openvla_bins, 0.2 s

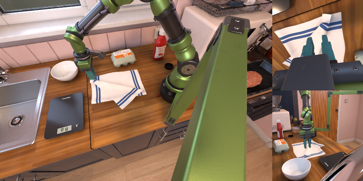R -239 -83 614, 0 58 81, -17 -80 57, 21. Camera 537, 0 -58 -81

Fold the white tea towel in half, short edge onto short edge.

152 139 106 128 133 137 63
